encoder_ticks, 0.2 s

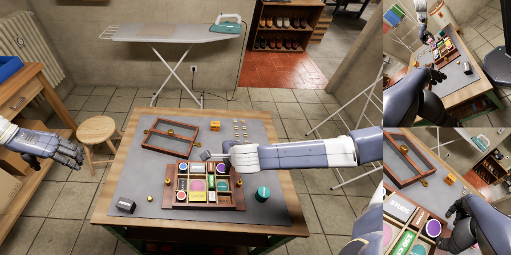R joints 44 83 -121 110 29 -63 98, 468 -165 99, 1 0 -100, 99 -12 1, 30, tips 15 16 124, 15 78 125, 7 43 73, -10 40 63, -21 39 57. L joints 70 68 -68 75 101 -104 -86, 430 364 211, 0 0 -100, 3 100 0, 96, tips 15 12 123, 21 -106 124, 4 -106 125, -13 -107 122, -28 -104 102. Torso joints 677. Base. Camera 113 -6 697, 67 -6 -74, -9 -100 0
2554,2992,676,3300,2383,1329,3165,30,15,16,124,15,78,125,7,43,73,-10,40,63,-21,39,57,2849,2824,1276,2897,3192,865,1072,96,15,12,123,21,-106,124,4,-106,125,-13,-107,122,-28,-104,102,677,0,0,2048

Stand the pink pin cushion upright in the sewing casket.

2614,3033,689,3311,2421,1349,3143,30,15,16,124,15,78,125,7,43,74,-10,40,65,-21,39,59,2850,2821,1274,2897,3189,868,1070,96,15,12,123,21,-106,124,4,-106,125,-13,-107,122,-28,-104,102,679,0,0,2048
